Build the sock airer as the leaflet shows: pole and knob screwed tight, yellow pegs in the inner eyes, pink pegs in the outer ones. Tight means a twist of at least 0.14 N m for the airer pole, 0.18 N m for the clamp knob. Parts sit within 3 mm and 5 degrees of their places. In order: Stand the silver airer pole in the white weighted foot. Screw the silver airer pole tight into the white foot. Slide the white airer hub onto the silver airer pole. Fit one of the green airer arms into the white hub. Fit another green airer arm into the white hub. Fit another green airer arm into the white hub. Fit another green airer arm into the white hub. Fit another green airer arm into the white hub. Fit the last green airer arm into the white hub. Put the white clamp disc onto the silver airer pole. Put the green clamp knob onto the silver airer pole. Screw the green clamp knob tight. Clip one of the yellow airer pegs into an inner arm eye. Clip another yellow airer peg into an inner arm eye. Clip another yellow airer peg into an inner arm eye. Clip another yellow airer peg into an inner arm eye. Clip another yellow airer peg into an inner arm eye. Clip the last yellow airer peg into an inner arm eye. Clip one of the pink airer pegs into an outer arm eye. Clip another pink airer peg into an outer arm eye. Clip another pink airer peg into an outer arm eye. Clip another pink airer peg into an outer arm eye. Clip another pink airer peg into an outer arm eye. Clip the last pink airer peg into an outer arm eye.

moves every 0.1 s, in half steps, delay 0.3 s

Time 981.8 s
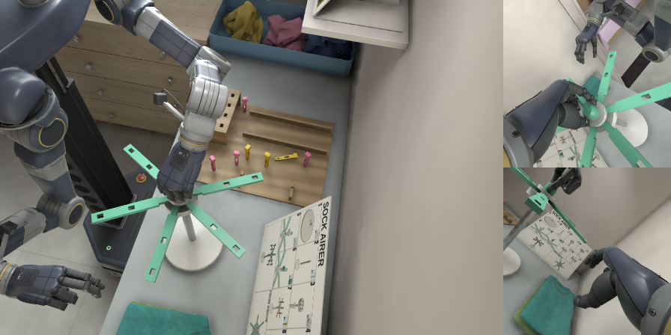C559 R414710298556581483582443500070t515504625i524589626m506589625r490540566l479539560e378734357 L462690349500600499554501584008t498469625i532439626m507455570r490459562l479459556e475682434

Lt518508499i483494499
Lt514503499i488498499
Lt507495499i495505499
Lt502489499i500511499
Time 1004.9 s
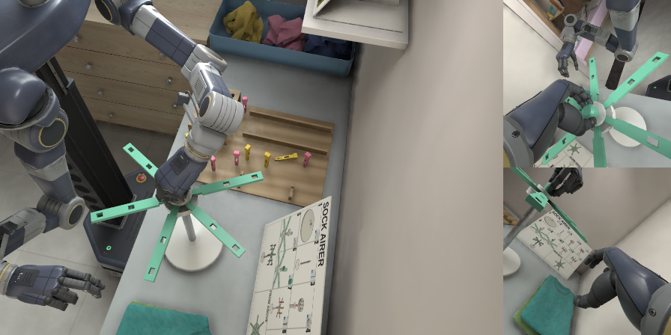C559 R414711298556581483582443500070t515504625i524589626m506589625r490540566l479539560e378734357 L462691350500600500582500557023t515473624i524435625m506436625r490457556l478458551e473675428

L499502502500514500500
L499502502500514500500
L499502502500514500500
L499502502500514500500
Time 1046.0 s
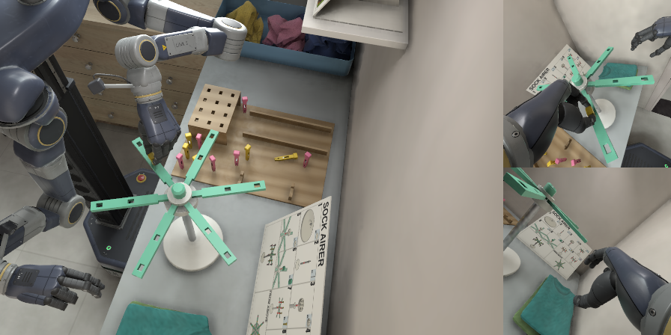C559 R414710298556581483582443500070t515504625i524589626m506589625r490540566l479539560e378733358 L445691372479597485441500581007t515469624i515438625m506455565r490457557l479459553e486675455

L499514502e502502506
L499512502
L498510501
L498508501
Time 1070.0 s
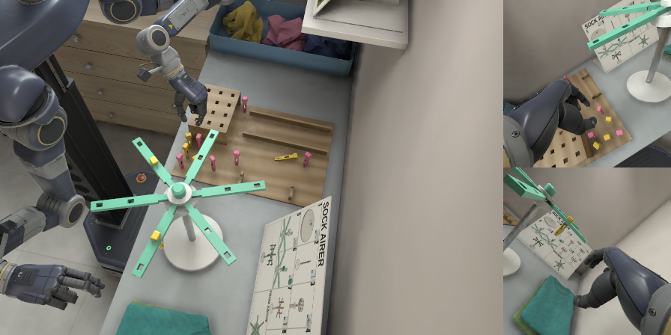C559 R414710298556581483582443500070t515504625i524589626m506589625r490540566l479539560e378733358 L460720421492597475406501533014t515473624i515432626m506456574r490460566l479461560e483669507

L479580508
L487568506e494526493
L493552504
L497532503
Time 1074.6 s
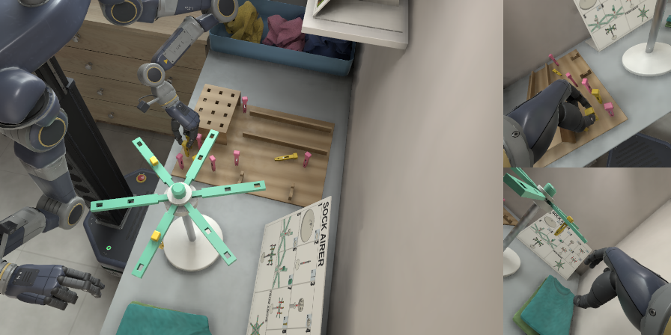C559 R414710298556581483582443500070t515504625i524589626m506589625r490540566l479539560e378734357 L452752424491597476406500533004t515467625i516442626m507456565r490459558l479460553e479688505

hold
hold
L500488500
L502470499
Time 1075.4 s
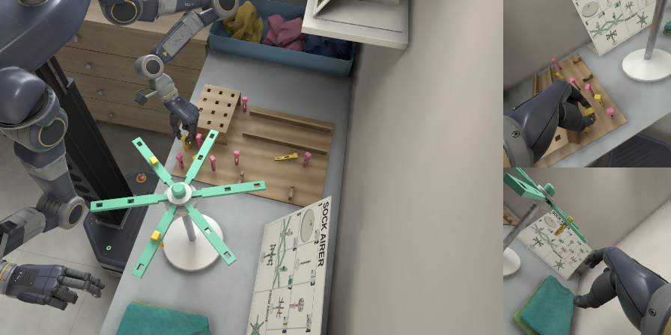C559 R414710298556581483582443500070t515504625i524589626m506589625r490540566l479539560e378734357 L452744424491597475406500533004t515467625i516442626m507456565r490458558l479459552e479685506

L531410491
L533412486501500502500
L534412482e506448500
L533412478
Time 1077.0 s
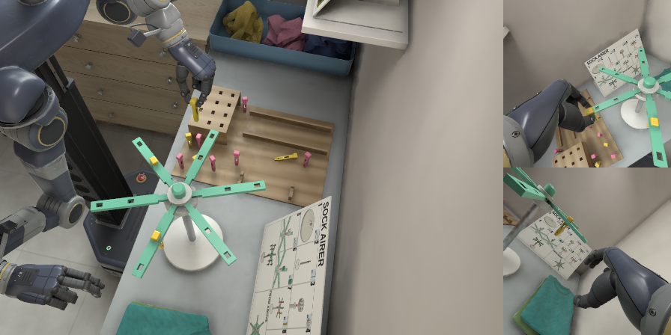C559 R414710298556581483582443500070t515504625i524589626m506589625r490540566l479539560e378733357 L470670395489597477406497533003t515467624i516442626m507456565r490458558l479459552e488642484

L506534455
L502530472
L500520487
hold
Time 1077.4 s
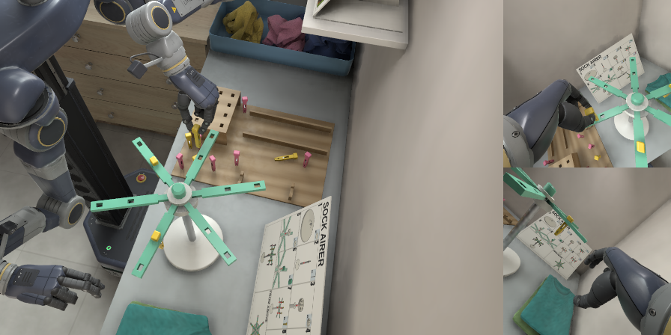C559 R414710298556581483582443500070t515504625i524589626m506589625r490540566l479539560e378733357 L472674379489597477406497533003t515467624i516442626m507456565r490458558l479459552e488641469

hold
hold
hold
L499504502
L499508502
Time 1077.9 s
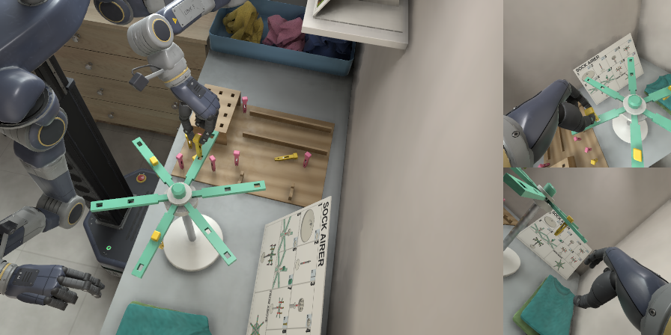C559 R414710298556581483582443500070t515504625i524589626m506589625r490540566l479539560e378733357 L472677376489597476406498533003t515467624i516442626m507456565r490458558l479459552e488642465

L501512502
L501514502
L499512502
L499510502
L499508502
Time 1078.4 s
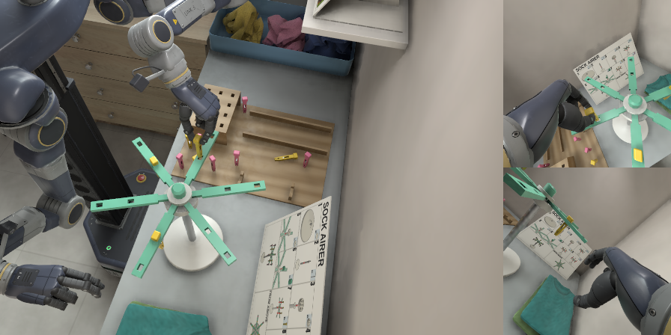C559 R414710298556581483582443500070t515504625i524589626m506589625r490540566l479539560e378733357 L472678376490597476406498533003t515467624i516442626m507456565r490458558l479459552e488643466

L499510502
L498512501
L498512501
L498512501
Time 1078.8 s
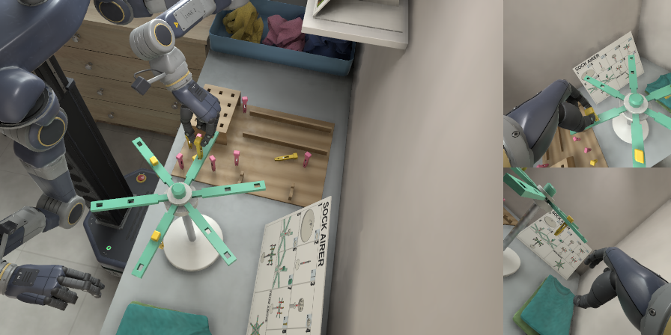C559 R414710298556581483582443500070t515504625i524589626m506589625r490540566l479539560e378733357 L472680376489597476406498533003t515467624i516442626m507456565r490458558l479459552e488644466

L498512501
L499514502
L499514502
L499514502e501500504
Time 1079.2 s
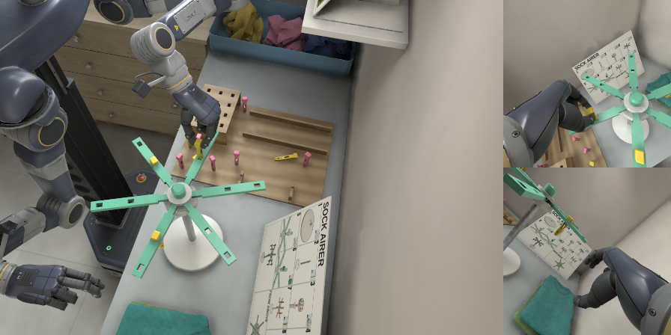C559 R414710298556581483582443500070t515504625i524589626m506589625r490540566l479539560e378733357 L472682376489597476406498533003t515467624i516442626m507456565r490458558l479459552e488645466

L499514502
L499514502
L498514501
L498514501
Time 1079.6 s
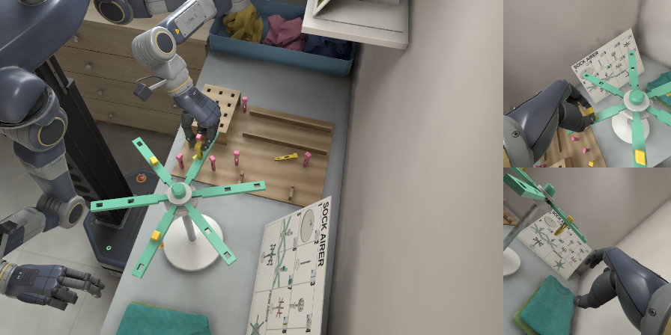C559 R414710298556581483582443500070t515504625i524589626m506589625r490540566l479539560e378733357 L472684376489597476406498533003t515467624i516442626m507456565r490458558l479459552e489646466

L498514501
L498512501
L499512502
L499514502
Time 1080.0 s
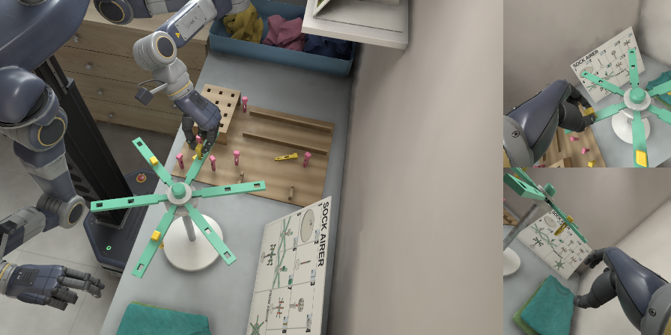C559 R414710298556581483582443500070t515504625i524589626m506589625r490540566l479539560e378733357 L472687376489597476406498533003t515467624i516442626m507456565r490458558l479459552e489647466

L501514502
L501512502
L499514502
L499514502
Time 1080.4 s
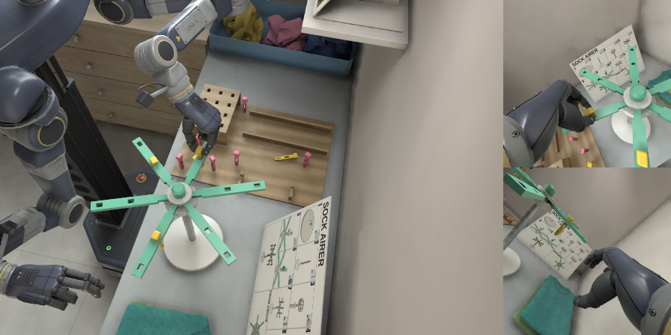C559 R414710298556581483582443500070t515504625i524589626m506589625r490540566l479539560e378733357 L472689376489597476406498533003t515467624i516442626m507456565r490458558l479459552e489648466

L500514500
L499514502
L499512502
L499510502e501498502
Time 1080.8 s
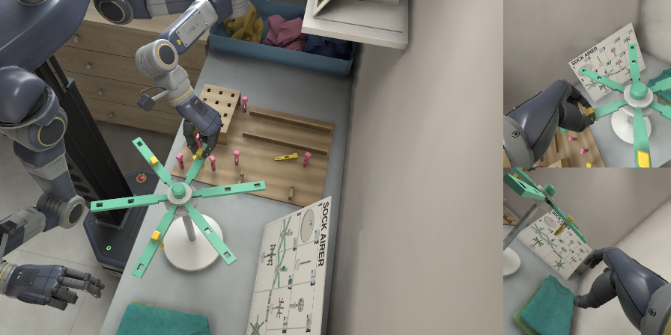C559 R414710298556581483582443500070t515504625i524589626m506589625r490540566l479539560e378733357 L472692376489597476406498533003t515467624i516442626m507456565r490458558l479459552e489650466

L498510501
L498508501
L499508502
L499508502
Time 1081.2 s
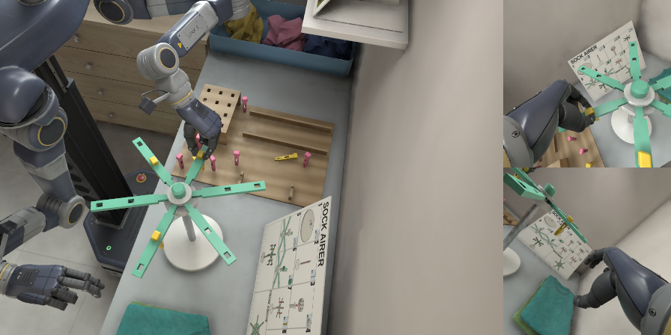C559 R414710298556581483582443500070t515504625i524589626m506589625r490540566l479539560e378733358 L472694376489597476406498533003t515467624i516442626m507456565r490458558l479459552e490651466

L498508501
L499500502
L499500502i501508498r500499500
hold
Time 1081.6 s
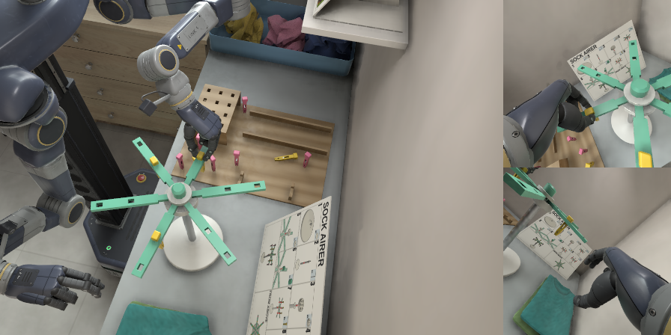C559 R414710298556581483582443500070t515504625i524589626m506589625r490540566l479539560e378733358 L473695376490597476406498533003t515467625i516442626m507456565r490458558l479459552e490651466

hold
hold
hold
Lt501493498i501506498
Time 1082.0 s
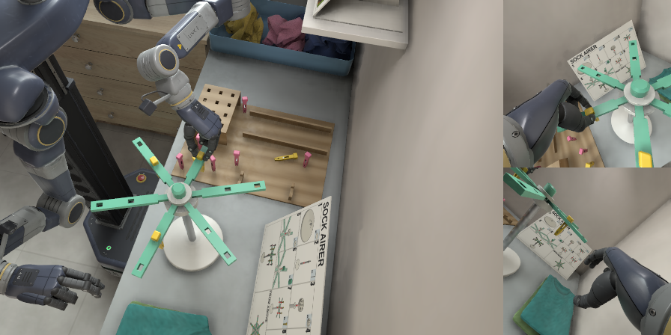C559 R414710298556581483582443500070t515504625i524589626m506589625r490540566l479539560e378733358 L473695376489597476406498533003t515467624i516442626m507456565r490458557l479459552e490651466

Lt500498499i500502499
Lt500501500i500499500
Lt500502500i500498500
Lt500503500i499497500
Lt500504500i499496500
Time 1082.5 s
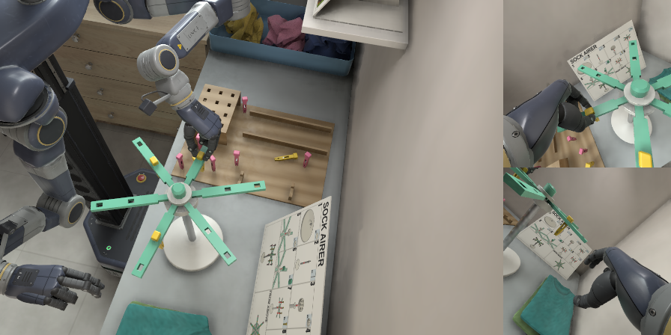C559 R414710298556581483582443500070t515504625i524589626m506589625r490540566l479539560e378733358 L472695376489597476406498533004t515468624i516442626m507456565r490457557l479459552e490651466

Lt500506500i499491499m500501504r500501504l500501503
Lt500503500i499493499m500501506r500502506l500502505
Li500496500r500502506l500502505
Lm500499504r500501504l500501504
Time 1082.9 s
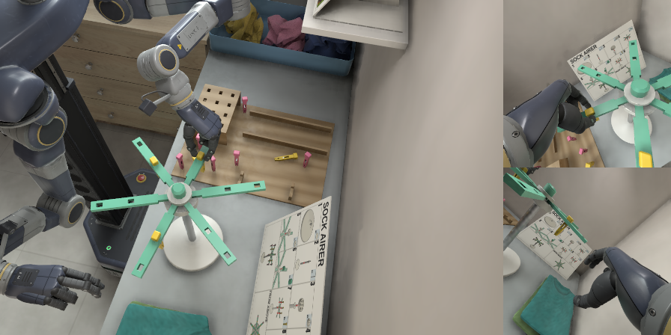C559 R414710298556581483582443500070t515504625i524589626m506589625r490540566l479539560e378733358 L473695376489597476406498533009t515471624i515439626m507456565r490457557l479459552e490651466

Lm500500502r500500503l500500503
Lm500500502
Lm499500502r500500501
hold
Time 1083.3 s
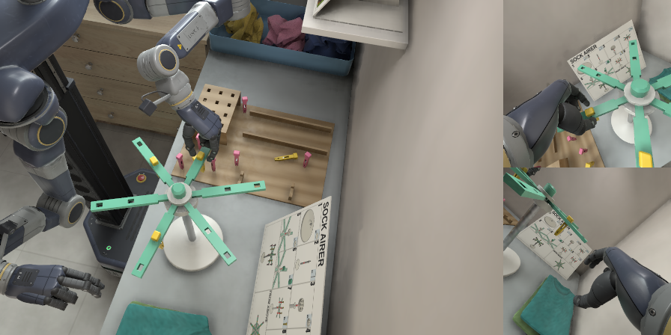C559 R414710298556581483582443500070t515504625i524589626m506589625r490540566l479539560e378733358 L473695376489597476406498533015t515474624i515432626m507457571r490460564l479461557e490651466

hold
L498490507m500500501
L498476515500502500500
L498462528498506501500
L497456540498508501500
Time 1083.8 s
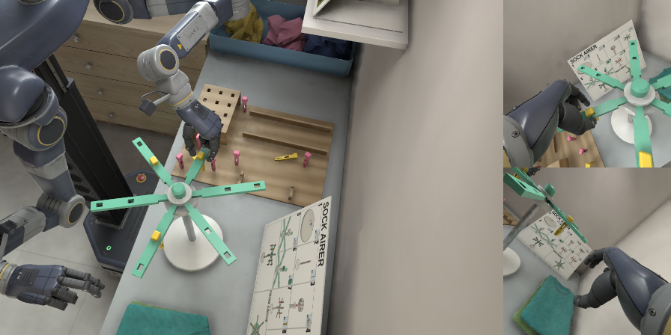C559 R414710298556581483582443500070t515504625i524589626m506589625r490540566l479539560e378733358 L472695376489597476406498533015t515474624i515432626m506456573r490460566l479461559e490651466

L496464564500512500500e500490571
L495478583498518501500
L491494592498522501500
L489512593499526502500e478540619
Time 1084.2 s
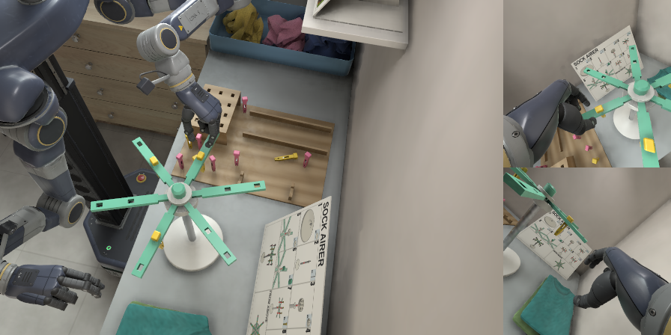C559 R414710298556581483582443500070t515504625i524589626m506589625r490540566l479539560e378733358 L472686383488596476407498538015t515474624i515432626m506457574r490460566l479461559e490649472

L491530584499528502500
L490542574499530502500
L489552562499532502500
L490558551497534503500e443578583
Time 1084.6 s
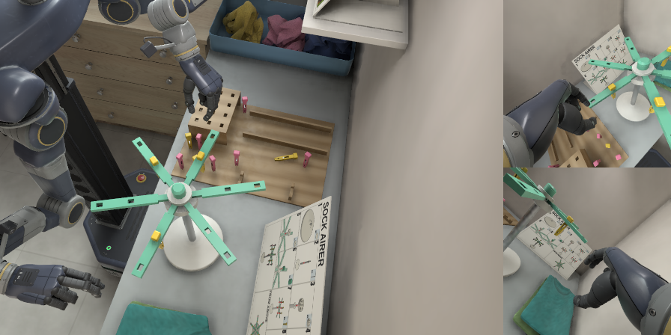C559 R414710298556581483582443500070t515504625i524589626m506589625r490540566l479539560e378733358 L470686403483596477415498553015t515474624i515432626m506457574r490460566l479461559e487653496

L491558548496534501500
L489560549498532501500
R498502501 L488564545498532501500
L485570542498532501500e422560546
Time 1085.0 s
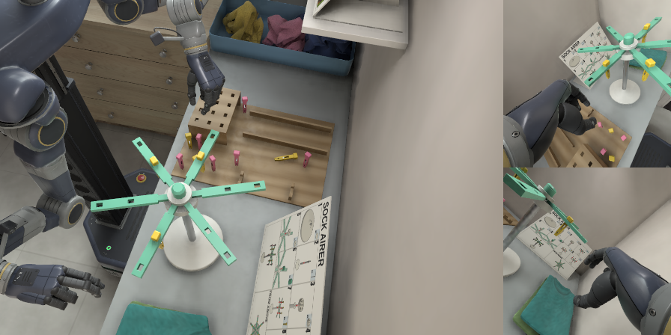C559 R414710298556581483582443500070t515504625i524589626m506589625r490540566l479539560e378733357 L468697416476595480431498572015t515474624i515432626m506457574r490460566l479461559e477670517

L476578540498528501500
L469584536499524502500
L465586531498520501500e428540525
L467586528500518500500
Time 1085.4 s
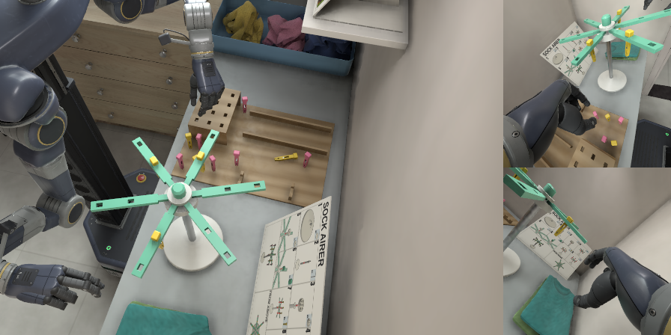C559 R414710298556581483582443500070t515504625i524589626m506589625r490540566l479539560e378733358 L465711426471595484450499587015t515474624i515432626m506457574r490460566l479461559e460685530

L471586523500516500500
L476588517500512500500
L482584511500508500500
L488572508500506500500
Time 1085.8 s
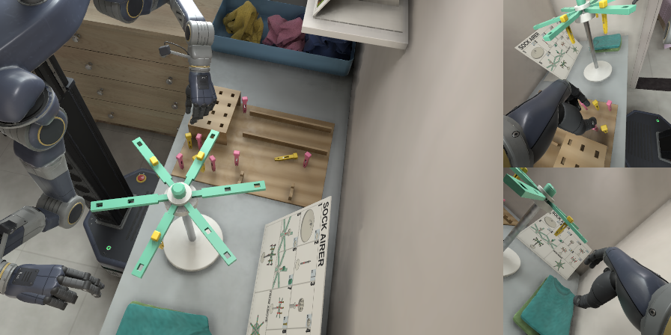C559 R414710298556581483582443500070t515504625i524589626m506589625r490540566l479539560e378733357 L458729432468594488464500593015t515474624i515432626m506457574r490460566l479461559e443695535

L491556505
L494540502500502500500
L496522501
hold
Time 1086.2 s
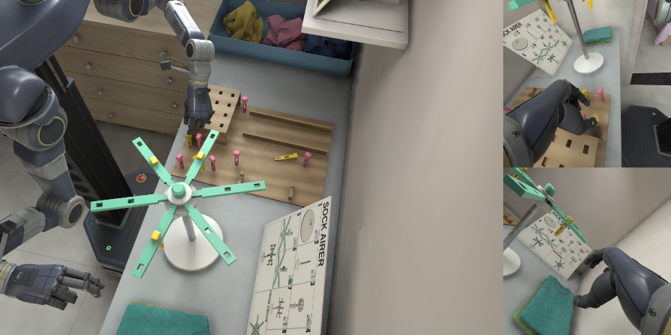C559 R414710298556581483582443500070t515504625i524589626m506589625r490540566l479539560e378733357 L454746434467594489469500595015t515474624i515432626m506457574r490460566l479461559e434700536

hold
hold
L500506500
L502510499
L502514499
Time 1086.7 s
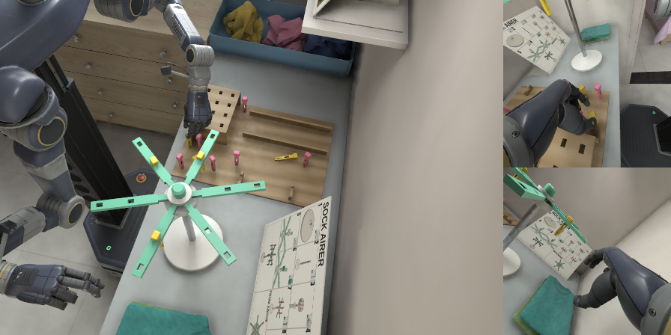C559 R414710298556581483582443500070t515504625i524589626m506589625r490540566l479539560e378733357 L454749435467594489470500595015t515474624i515432626m506457574r490460566l479461559e433701536

L500518500
L500522500
L500522500
L500520500
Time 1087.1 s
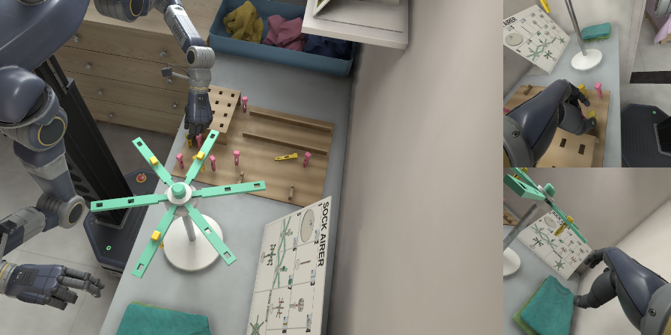C559 R414710298556581483582443500070t515504625i524589626m506589625r490540566l479539560e378733357 L454751434467594490470500595015t515474624i515432626m506457574r490460566l479461559e433701536

L500516500
hold
hold
hold
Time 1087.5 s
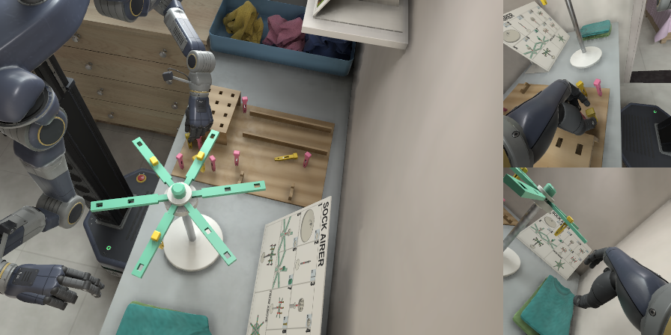C559 R414710298556581483582443500070t515504625i524589626m506589625r490540566l479539560e378733357 L454755434467594490470500595015t515474624i515432626m506457574r490460566l479461559e433702535

Lt500495500i500507500
hold
Lt500495500i500508500
Lt500495500i501507500
L498504501t500495500i501507500
Lt500499500i500504499
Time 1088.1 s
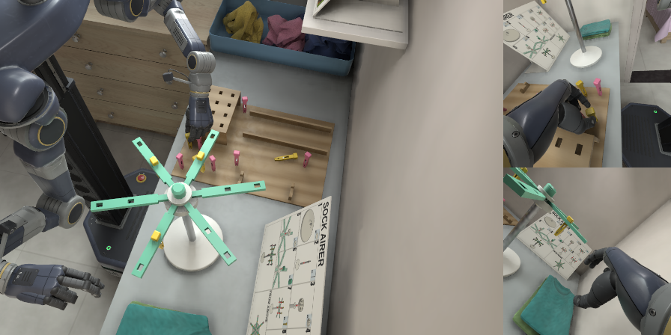C559 R414710298556581483582443500070t515504625i524589626m506589625r490540566l479539560e378733357 L454756434467594490470500595009t515471625i515437626m506457574r490460566l479461559e432702535

Lt500495498i501508497m500500499r500500499l500500499
Lt501493497i502508496m500500497r500500497l500500497
Lt501490497i501507497
Li501506499m500500497r500500497l501500497
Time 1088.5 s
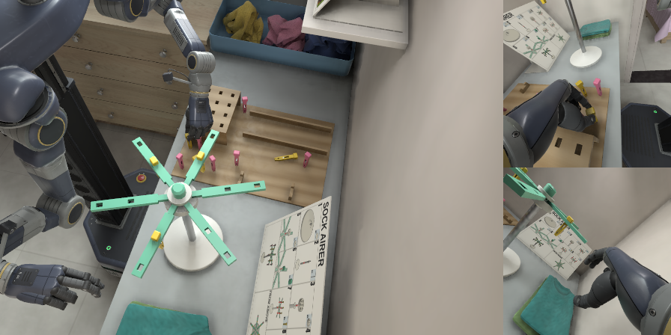C559 R414710298556581483582443500070t515504625i524589626m506589625r490540566l479539560e378733357 L454756434467594490470500595004t515468625i516442627m506457574r490460566l479461559e432702535

Lt501492498m500500497r500500497l501499498
Li501508498m500500497l500499498
Lm500500497r500500497l500500498
L501500502
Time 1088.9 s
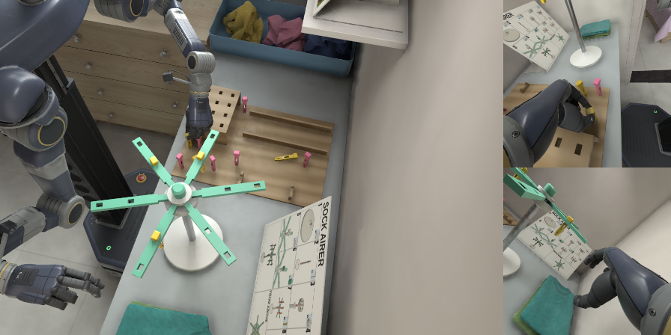C559 R414710298556581483582443500070t515504625i524589626m506589625r490540566l479539560e378733357 L454756434467594490470500595001t515466624i516444625m506456571r490460563l479461556e432702535

L501494502m500500497r500499498l500499498
L498486501
L498478501
L498476501m500499498r499499499
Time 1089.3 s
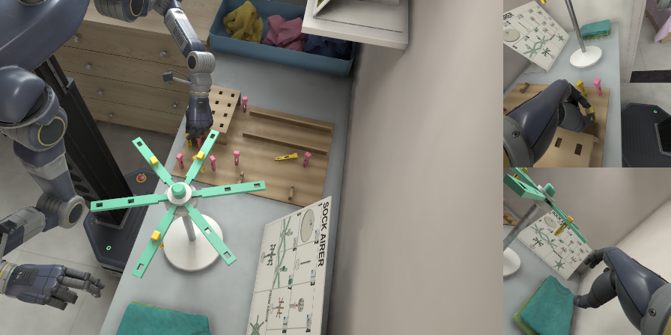C559 R414710298556581483582443500070t515504625i524589626m506589625r490540566l479539560e378733357 L454756434467594490470500595001t515466624i516444626m506456568r490460559l479460554e432702535

L498476501
L500482500
hold
hold
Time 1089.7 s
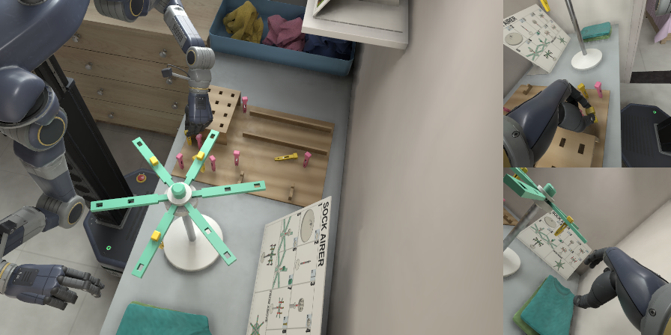C559 R414710298556581483582443500070t515504625i524589626m506589625r490540566l479539560e378733357 L454751435467594490470500595001t515466624i516444626m506456565r490458558l479459552e433701536

hold
L499488498
L499472496
L501454498
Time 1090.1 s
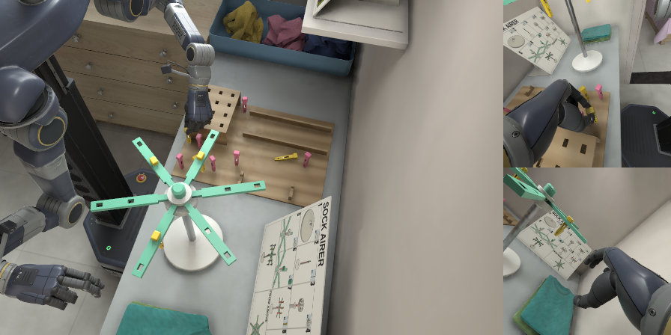C559 R414710298556581483582443500070t515504625i524589626m506589625r490540566l479539560e378733357 L454748434467594490470500595002t515466624i516444626m506455564r490458558l479459552e434700536

L503438497499502498500
L508424491499504498500e539474499
L513416488498506501500
L519412480496506501500
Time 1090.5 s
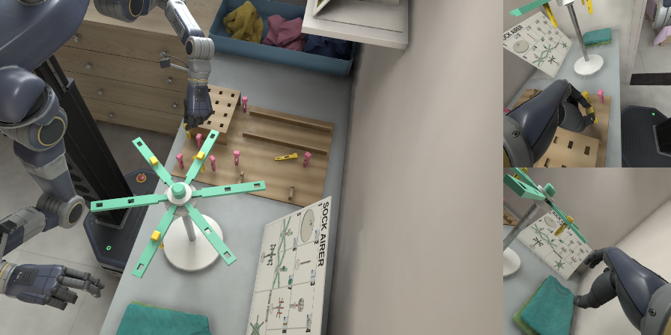C559 R414710298556581483582443500070t515504625i524589626m506589625r490540566l479539560e378733357 L454740434467594490470500595002t515466624i516444626m506455564r490458558l479459552e435699536

L522414475496508501500
L523416470496508501500e581460472
L522416467496508501500
L517416464496506501500
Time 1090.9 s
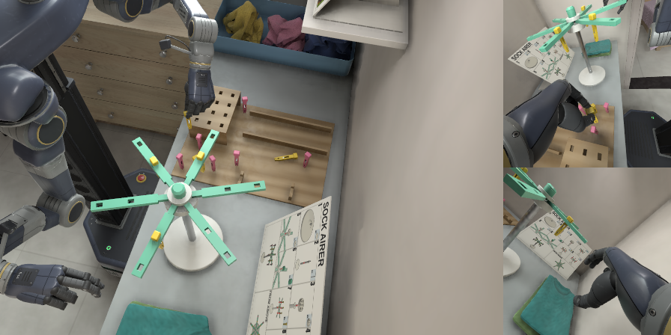C559 R414710298556581483582443500070t515504625i524589626m506589625r490540566l479539560e379733358 L458720430468594489474502597002t515466624i516444626m506455564r490458558l479459552e446694534

L510414462498504501500
L501416460498504501500e563436459
L496418457
L493420454
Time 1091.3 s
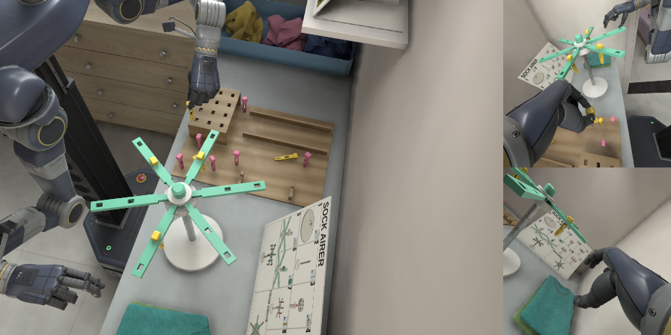C559 R414710298556581483582443500070t515504625i524589626m506589625r490540566l479539560e378733357 L462701423467594489479504598002t515466624i516444626m506455564r490458558l479459552e463684527

L488422451
L484428446e541430442
L480438437
L471456427
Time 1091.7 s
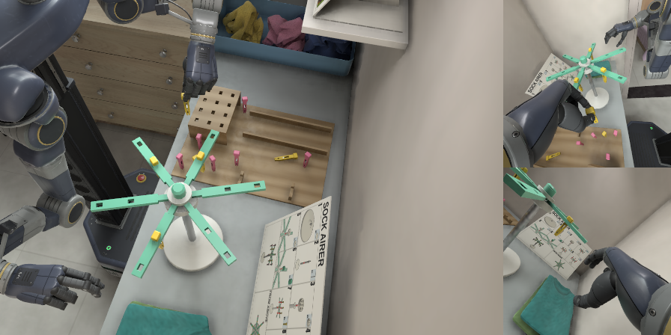C559 R414710298556581483582443500070t515504625i524589626m506589625r490540566l479539560e378733358 L461682413467594489481505598002t515466624i516444626m506455564r490458558l479459552e477670517

L465474416t502493498e528446417
L464486413
L464492413
L463498415e510466412
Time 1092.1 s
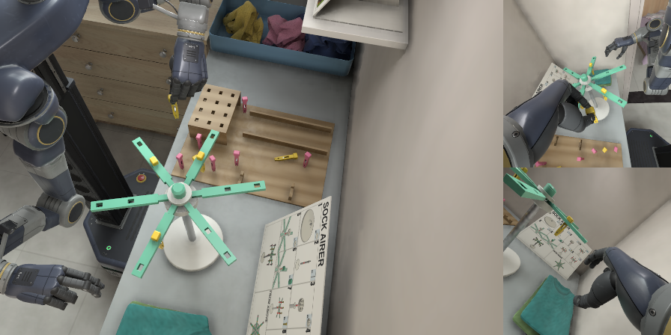C559 R414710298556581483582443500070t515504625i524589626m506589625r490540566l479539560e378733358 L456670398466594489481504598002t515466624i516444626m506455564r490458558l479459552e485656502

L463500415
L463504415
L462508413e491480411
L463518415t499493498
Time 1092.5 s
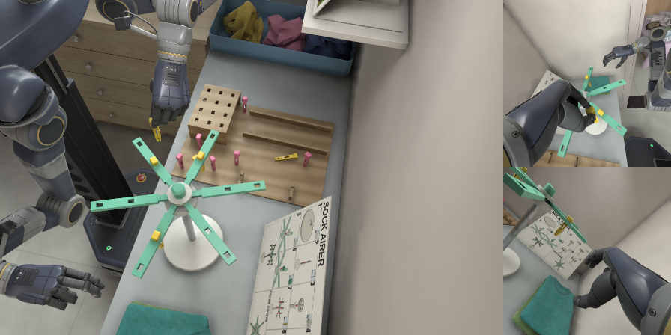C559 R414710298556581483582443500070t515504625i524589626m506589625r490540566l479539560e378733358 L448668379466593489481504598002t516466624i516444626m506455564r490458558l479459552e489646482

L464526419
L469532430e482500430
L475534443
L482532459
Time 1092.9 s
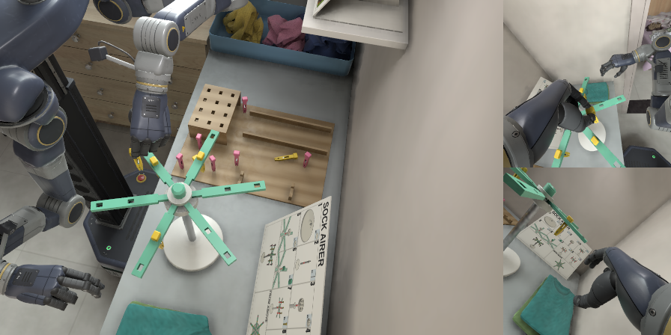C559 R414710298556581483582443500070t515504625i524589626m506589625r490540566l479539560e378733358 L440670359466593489481504598002t516466624i516444626m506455564r490458558l479459552e487642462

L488526474
L495516489
Lt502493498
hold
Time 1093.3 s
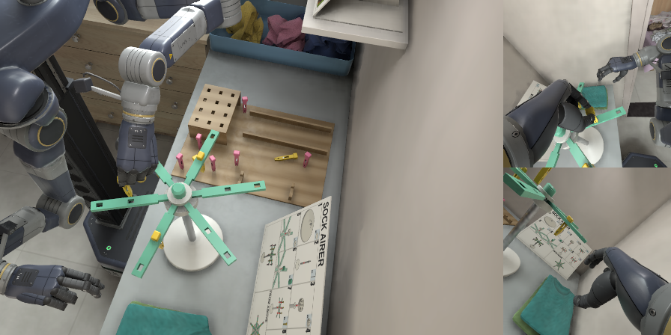C559 R414710298556581483582443500070t515504625i524589626m506589625r490540566l479539560e378733357 L435676348466593489481504598002t515466624i516444626m506455564r490458558l479459552e484643449

hold
hold
hold
hold
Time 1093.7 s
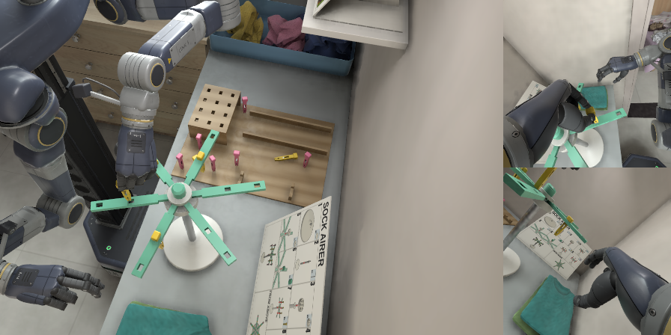C559 R414710298556581483582443500070t515504625i524589626m506589625r490540566l479539560e378733357 L435677347466593489481505598002t516466624i516444626m506455564r490458558l479459552e483644447

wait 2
L501504502
L502506499
L503506497
L501506498
Lt500493498
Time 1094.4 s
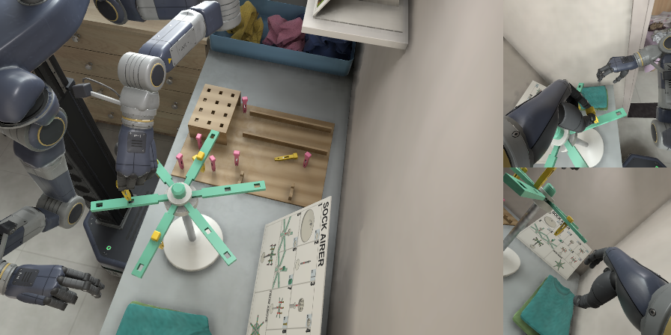C559 R414710298556581483582443500070t515504625i524589626m506589625r490540566l479539560e378733357 L435677347466593489481505598002t516466624i516444626m506455564r490458558l479459552e483644447

hold
hold
hold
L497504503
